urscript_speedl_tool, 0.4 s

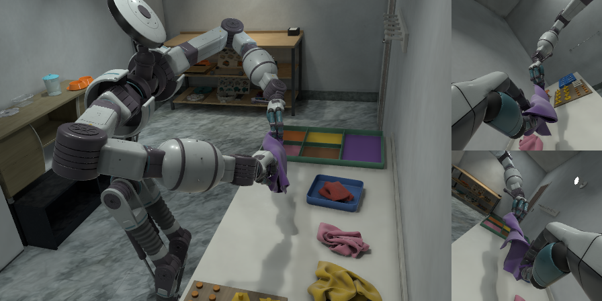R 89 734 1207, 26 90 36, 42 -44 80, 0, tips 19 51 151, 29 67 154, 6 69 154. L 154 718 1526, 1 81 -59, 1 59 81, 1, tips 28 -48 153, 30 -71 155, 6 -68 153. Base. Camera 1024, -3 45 89, 100 7 0

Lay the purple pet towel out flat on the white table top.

speedl(in_tool([0.003, -0.012, -0.014, 0.03, 0.09, 0.05]), a=5) # right
rq_move(255) # right
set_thumb([0.000, 0.000, 0.000]) # right
set_index([0.000, 0.000, 0.000]) # right
set_middle([0.000, 0.000, 0.000]) # right
speedl(in_tool([0.008, 0.006, 0.024, -0.03, 0.03, 0.04]), a=5) # left
rq_move(255) # left
set_thumb([0.000, 0.000, 0.000]) # left
set_index([0.000, 0.000, 0.000]) # left
set_middle([0.000, 0.000, 0.000]) # left
set_base([0.000, 0.000, 0.000])
